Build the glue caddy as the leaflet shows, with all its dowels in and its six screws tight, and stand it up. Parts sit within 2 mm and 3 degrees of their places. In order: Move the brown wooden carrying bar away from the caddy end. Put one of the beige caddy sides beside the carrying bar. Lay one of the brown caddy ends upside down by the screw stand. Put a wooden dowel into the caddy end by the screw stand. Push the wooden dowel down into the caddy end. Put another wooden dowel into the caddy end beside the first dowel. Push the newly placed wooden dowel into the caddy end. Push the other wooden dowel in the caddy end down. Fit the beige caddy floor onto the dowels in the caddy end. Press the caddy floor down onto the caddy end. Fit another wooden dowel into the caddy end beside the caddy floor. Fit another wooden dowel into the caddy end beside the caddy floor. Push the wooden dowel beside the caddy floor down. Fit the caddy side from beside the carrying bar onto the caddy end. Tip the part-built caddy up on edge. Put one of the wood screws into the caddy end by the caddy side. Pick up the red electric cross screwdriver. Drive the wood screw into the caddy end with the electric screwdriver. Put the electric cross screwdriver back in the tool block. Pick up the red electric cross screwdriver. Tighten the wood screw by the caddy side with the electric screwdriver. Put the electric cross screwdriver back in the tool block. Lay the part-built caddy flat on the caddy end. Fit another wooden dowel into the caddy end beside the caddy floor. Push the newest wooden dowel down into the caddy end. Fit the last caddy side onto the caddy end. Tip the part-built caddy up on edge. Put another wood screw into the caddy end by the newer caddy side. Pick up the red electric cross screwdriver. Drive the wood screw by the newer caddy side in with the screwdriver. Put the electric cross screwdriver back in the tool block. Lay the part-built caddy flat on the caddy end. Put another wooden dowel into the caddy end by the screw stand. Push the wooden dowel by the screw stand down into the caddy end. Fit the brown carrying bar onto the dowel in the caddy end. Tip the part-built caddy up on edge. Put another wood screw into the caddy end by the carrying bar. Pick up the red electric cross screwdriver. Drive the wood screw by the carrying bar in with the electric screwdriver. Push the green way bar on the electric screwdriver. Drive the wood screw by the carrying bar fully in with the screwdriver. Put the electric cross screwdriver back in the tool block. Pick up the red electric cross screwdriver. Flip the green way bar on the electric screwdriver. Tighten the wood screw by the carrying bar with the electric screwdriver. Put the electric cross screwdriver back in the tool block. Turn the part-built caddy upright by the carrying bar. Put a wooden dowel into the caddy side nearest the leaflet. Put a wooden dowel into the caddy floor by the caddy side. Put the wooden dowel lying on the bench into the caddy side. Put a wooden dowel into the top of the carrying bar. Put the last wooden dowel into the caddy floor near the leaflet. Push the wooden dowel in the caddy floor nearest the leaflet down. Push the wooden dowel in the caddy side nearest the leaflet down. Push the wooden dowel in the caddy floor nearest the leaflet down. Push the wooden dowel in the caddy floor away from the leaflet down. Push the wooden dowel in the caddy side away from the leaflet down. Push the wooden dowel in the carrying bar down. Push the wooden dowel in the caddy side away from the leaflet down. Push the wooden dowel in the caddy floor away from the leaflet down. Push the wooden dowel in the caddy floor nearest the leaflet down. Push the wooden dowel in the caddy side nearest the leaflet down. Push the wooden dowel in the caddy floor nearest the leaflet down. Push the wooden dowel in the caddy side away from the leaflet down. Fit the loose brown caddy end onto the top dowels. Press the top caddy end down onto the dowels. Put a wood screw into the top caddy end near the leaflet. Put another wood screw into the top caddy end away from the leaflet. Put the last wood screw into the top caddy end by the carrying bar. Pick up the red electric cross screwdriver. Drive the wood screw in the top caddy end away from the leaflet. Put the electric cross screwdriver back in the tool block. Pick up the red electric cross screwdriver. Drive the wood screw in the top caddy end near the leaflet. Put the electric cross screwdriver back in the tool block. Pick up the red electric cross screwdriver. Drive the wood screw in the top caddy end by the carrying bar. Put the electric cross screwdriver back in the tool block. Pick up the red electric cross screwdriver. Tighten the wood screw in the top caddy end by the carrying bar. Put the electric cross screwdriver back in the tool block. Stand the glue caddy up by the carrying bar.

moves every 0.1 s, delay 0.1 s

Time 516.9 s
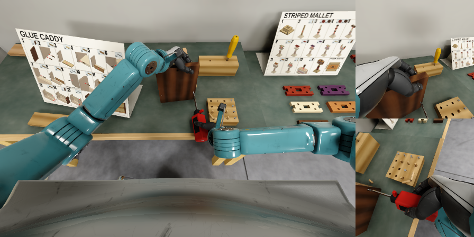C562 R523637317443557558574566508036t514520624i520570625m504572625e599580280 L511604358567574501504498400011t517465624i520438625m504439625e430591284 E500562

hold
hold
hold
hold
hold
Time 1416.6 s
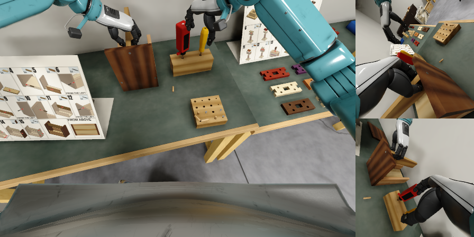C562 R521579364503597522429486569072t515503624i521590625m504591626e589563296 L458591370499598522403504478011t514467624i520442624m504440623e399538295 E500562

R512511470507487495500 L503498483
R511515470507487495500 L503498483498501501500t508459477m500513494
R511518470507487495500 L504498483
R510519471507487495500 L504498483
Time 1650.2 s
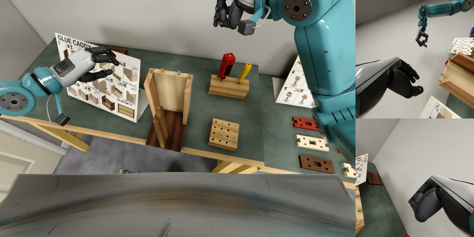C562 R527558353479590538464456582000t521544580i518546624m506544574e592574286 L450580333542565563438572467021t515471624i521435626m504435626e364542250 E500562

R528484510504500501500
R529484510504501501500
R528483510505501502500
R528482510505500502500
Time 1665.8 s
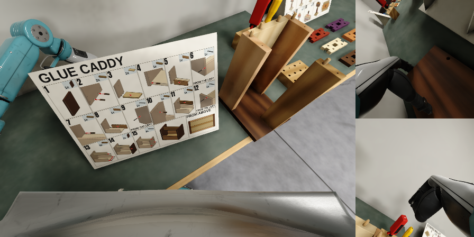C562 R576529357473576559468435569000t521544580i518546624m506544574e621561269 L417618356478598500416481449096t515512623i521393624m504393625e394572278 E500562

L487500489
L486500490498498499500i501503501
L484500491498496499500
L483500493498495499500
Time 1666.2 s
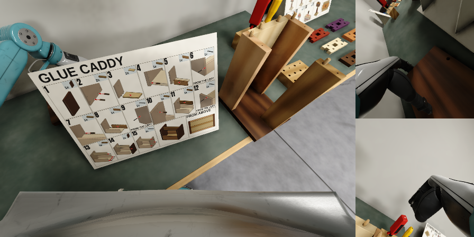C562 R576529357473576559468435569000t521544580i518546624m506544574e621561269 L410618351480598496417481447096t515512623i521394624m504394626e389572273 E500562

L483499496498494500500m501501500
L482499497499493500500i500502501
L481499497499493499500
L481500497499492499500
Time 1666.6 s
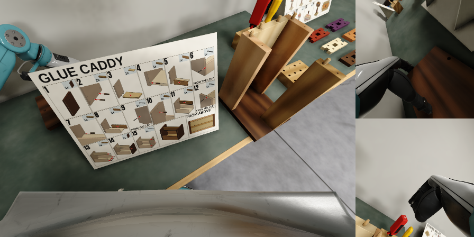C562 R576530357473576559468435569000t521544580i518546624m506544574e621561269 L403618350481598493422481441096t515512623i522394624m505394626e387571271 E500562

L481500497499492499500i499503501
L483501497499492499500m499500500
L483501497499492499500
L483501496499493500500
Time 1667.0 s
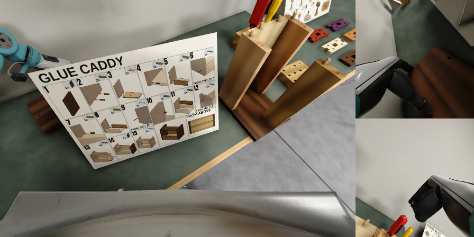C562 R576529357473576559468435569000t521544580i518546624m506544574e621561269 L396618348484598489429481432096t515512623i521394624m504394626e385570269 E500562

L486501495499494500500
L489501496499495500500m500499500
L493501497499496500500
L495501498
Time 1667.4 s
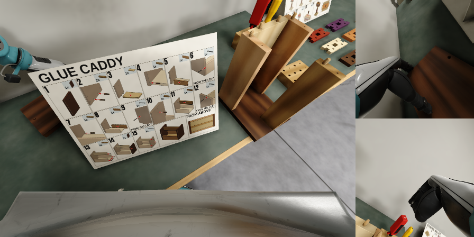C562 R576529357473576559468435569000t521544580i518546624m506544574e621561269 L390618346486598487435481426096t515512623i521394624m504394626e383569266 E500562

L498500499500499500500
hold
hold
L496501498500498500500
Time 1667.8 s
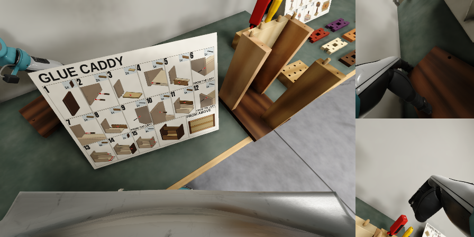C562 R576529357473576559468435569000t521544580i518546624m506544574e621561269 L390618346486598487436481426096t515512623i521395624m504393626e383569266 E500562

L492501496500495499500
L489500493499492499500
L487500491499490499500
L486500490499490500500
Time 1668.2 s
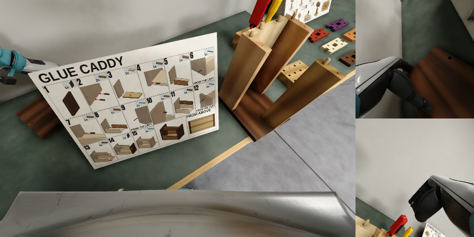C562 R576529357473576559468435569000t521544580i518546624m506544574e621561269 L386618344489598485444481419096t515512623i521394624m504393626e380568263 E500562

L486501489499491500500
L486500490500492500500
L485500490500493500500
L486500490500493500500
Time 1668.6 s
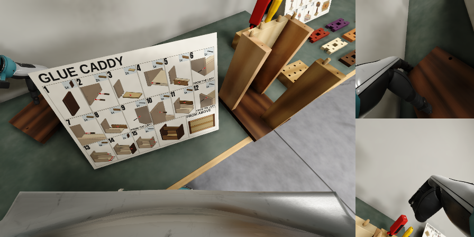C562 R576529357473576559468435569000t521544580i518546624m506544574e621561269 L380618339491598483454481413096t515512623i521394624m504393626e377567257 E500562

L486500490500493500500
L487500490500493500500
L487499489500493500500
L488499488500493500500e491490486
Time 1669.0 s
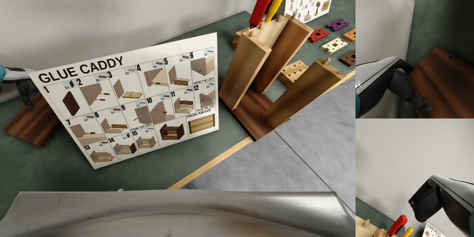C562 R576529357473576559468435569000t521544580i518546624m506544574e621561269 L375618336493598482463481409096t515512623i521394624m504393626e375565253 E500562

L488499488500493500500
L489500488500493500500
L489501488500493500500
L489502488500493500500
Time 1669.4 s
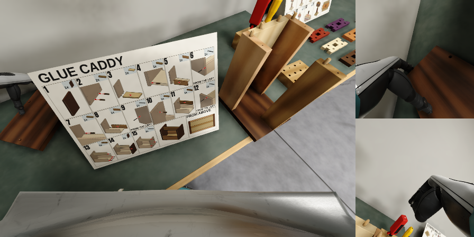C562 R576529357473576559468435569000t521544580i518546624m506544574e621560269 L370618330495598482473481406096t515512623i521394624m504393626e371561247 E500562

L489502487499493500500
L489501486499493500500
L490500487500493500500
L492500488500494500500
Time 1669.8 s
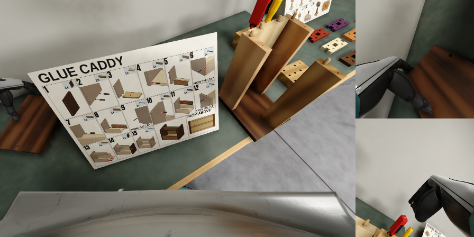C562 R576529357473576559468435569000t521544580i518546624m506544574e621560269 L365618324497598481484481403096t515512623i521394624m504393626e368555240 E500562

L494500490500495500500
L495500493
L496500496500498500500
L498500498
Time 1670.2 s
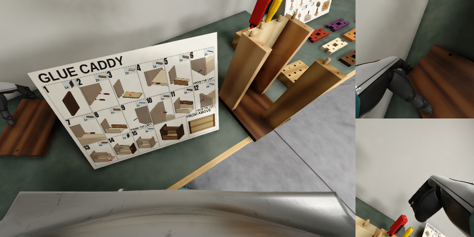C562 R576529357473576559468435569000t521544580i518546624m506544574e621560269 L363618321498598481489481402096t515512623i521395624m504393626e367550238 E500562

hold
Li500501500
hold
hold
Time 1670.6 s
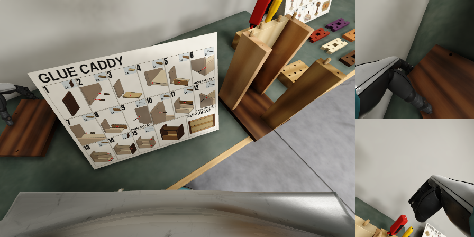C562 R576529357473576559468435569000t521544580i518546624m506544574e621560269 L363618321498598481490481402096t515512623i521395624m504393626e367550237 E500562

hold
hold
L501500499
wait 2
L500500500i500502500
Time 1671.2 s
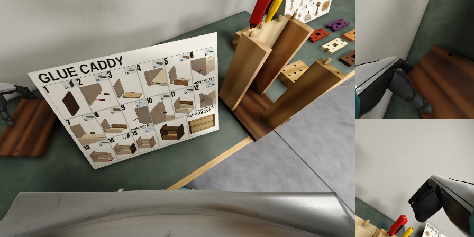C562 R576529357473576559468435569000t521544580i518546624m506544574e621560269 L363618321498598481490481402096t515512623i521395624m504393626e366550237 E500562

Li500503501
Li500504501
Li500505502
Li500507502
Li500507502
hold
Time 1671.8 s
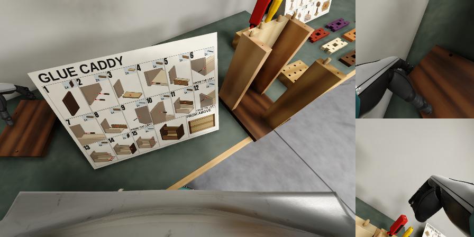C562 R576529357473576559468435569000t521544580i518546624m506544574e621560269 L363618321498598481490481402096t515512623i521400626m504393626e366550237 E500562

Li500505501
hold
hold
hold
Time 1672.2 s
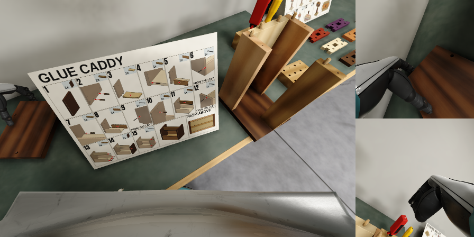C562 R576529357473576559468435569000t521544580i518546624m506544574e621560269 L363618321498598481490481402096t515512623i521403627m504393626e366550237 E500562

hold
hold
Li501503501
hold
hold
hold
Li500502500
Li500501500
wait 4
Li499501500
hold
L499499497500498500500
L499499494500495500500
L499499491499493500500e497482496
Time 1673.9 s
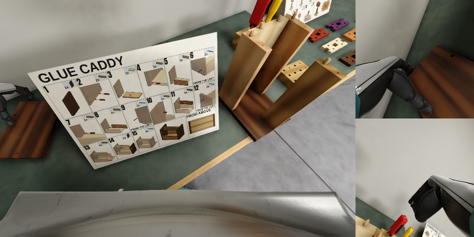C562 R576529357473576559468436569000t521544580i518546624m506544574e621560269 L363618320498598481492481402096t515512623i520402626m504393626e366547236 E500562

L501500491499493500500e498488494
L502501491500493500500
L501501489500493500500
L498501485500492500500i501504501
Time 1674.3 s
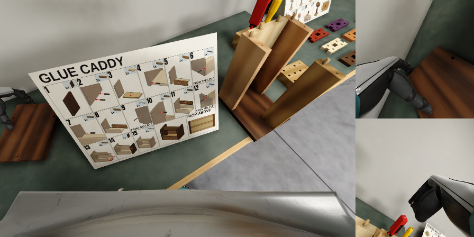C562 R576530357473576559468435569000t521544580i518546624m506544574e621561269 L363618317500598481502481402096t515512623i520401626m504393626e366547232 E500562

L497501483500492500500
L497500483500492500500
L497499483500493500500i500505501
L498499482499494500500
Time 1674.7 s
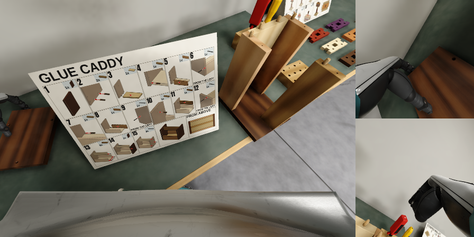C562 R576530357473576559468435569000t521544580i518546624m506544574e621561269 L362618311502598481513481403096t515512623i521402626m504393626e368554225 E500562

L499500482499494500500
L499500483500494500500
L499500483500494500500
L499500483500493500500
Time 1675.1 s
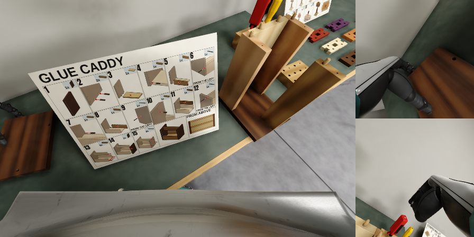C562 R576530357473576559468435569000t521544580i518546624m506544574e621561269 L361618303504598482522481404096t515512623i521403626m504393626e370559217 E500562

L500500483499493500500
L501500482499494500500i499504501
L502500481500494500500
L503500482500494500500
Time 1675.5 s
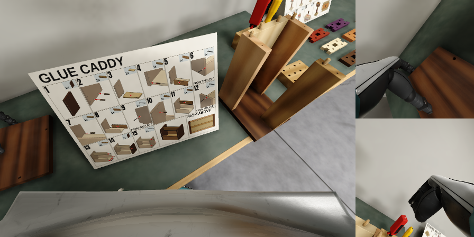C562 R576530357473576559468435569000t521544580i518546624m506544574e621561269 L361618295506598482532481407096t515512623i521403626m504393626e375564208 E500562

L503500482500494500500
L503499482500494500500i500502500
L503500481499493500500
L503501483499493500500
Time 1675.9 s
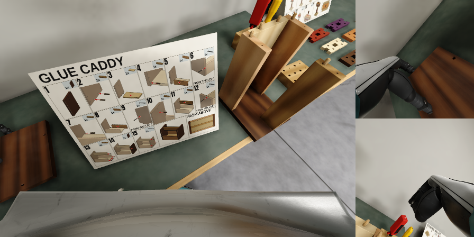C562 R576530357473576559468435569000t521544580i518546624m506544574e621561269 L363618287508598483541481411096t515512623i520404627m504393626e379566201 E500562

L503502484500494500500i501501500
L503501487500495500500
L502500490500496500500i501503501
L501501493i500504501
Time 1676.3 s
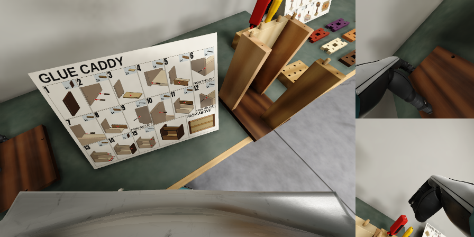C562 R576530357473576559468435569000t521544580i518546624m506544574e621561269 L364618281509598484549481415096t515512623i521402626m504393626e383568196 E500562

L501501496499499499500
hold
hold
L500500500500500500500
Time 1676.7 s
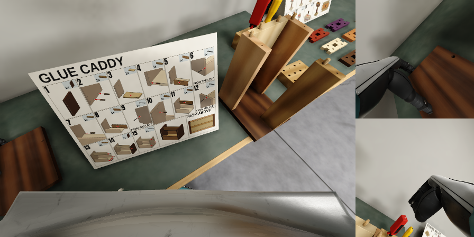C562 R576530357473576559468435569000t521544580i518546624m506544574e621561269 L364618279510598483550481416096t515512623i521403626m504393626e383568195 E500562

Li500503501
hold
hold
Li499503500
Li499502500
hold
Li500501500
Li501500500
hold
hold
hold
Li500501500
hold
hold
hold
Li499501500
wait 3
Li500502501
hold
hold
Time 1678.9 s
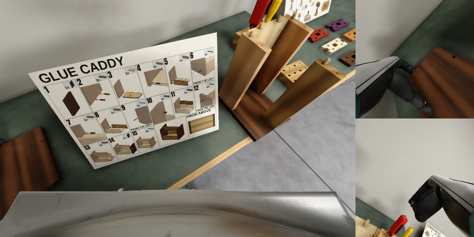C562 R576530357473576559468435569000t521544580i518546624m506544574e621561269 L364618280510598483550481416096t515512623i520404627m504393626e383568195 E500562

hold
Li501501500
Li501500500
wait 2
L501499501500497500500i500500499
L503498503500494500500i500499500
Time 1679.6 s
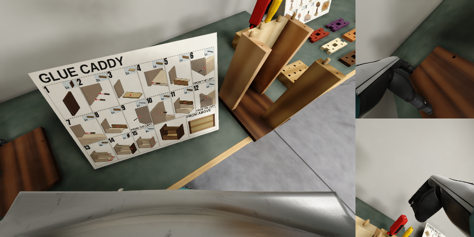C562 R576530357473576559468435569000t521544580i518546624m506544574e621561269 L364618280510598483552481417096t515512623i521404626m504393626e383568195 E500562

L505498506500494500500i500499500
L507498508500495500500i500495499
L508498508i500493498
L509499507i500493498
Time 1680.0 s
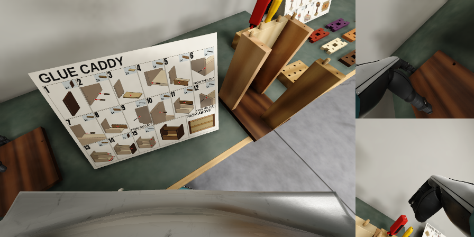C562 R576530357473576559468436569000t521544580i518546624m506544574e621561269 L367617283511598484557481420096t515512623i521399625m504393626e382569198 E500562

L510500507i500495499
L511500508
L509500507
L506500505
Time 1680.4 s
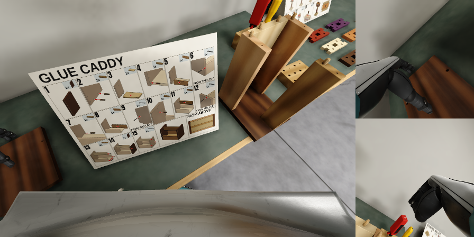C562 R576530357473576559468435569000t521544580i518546624m506544574e621561269 L371617285511598484557481420096t515512623i521394624m504393626e381569200 E500562

L505500503
L504500502
hold
hold
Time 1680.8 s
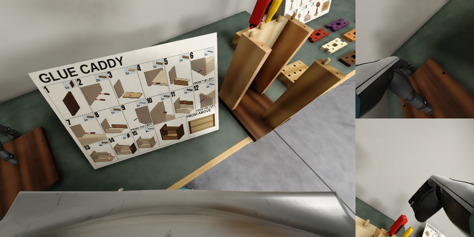C562 R576530357473576559468435569000t521544580i518546624m506544574e621561269 L373617287511598484557481420096t515512623i521394624m504393626e380570201 E500562

hold
L500500502 B500499501
L499500504 B499497503
L498500508500501500500 B498495506
L498500511500502500500 B497493509
L498500514500502500500 B497492512
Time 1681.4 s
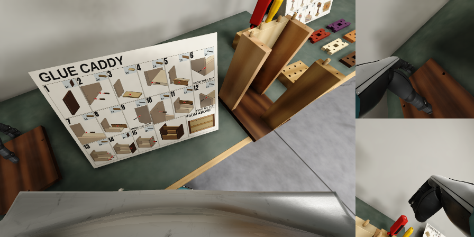C562 R575530357473576558468435569000t521544580i518546624m506544574e621561270 L372617288511598484557481420096t515512623i521394624m504393626e380569203 E500562

L497500517500503500500e490493515 B496490514
L496500519500503500500e489492517 B496488516
L497499521501503500500e489492519 B495487517
L497499522501504500500e490492520 B495486518
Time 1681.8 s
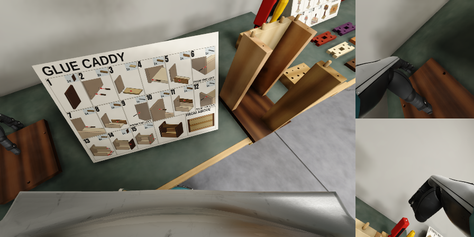C561 R576533359473576558468436569000t521544580i518546624m506544574e622564272 L372621297511598483554480418096t515512623i521394624m504393626e377571211 E500562

L497500522500504500500e491491521 B495486518
L497500522500503500500 B495486518
L498500521500503500500 B495487517
L498500519500503500500 B496488516
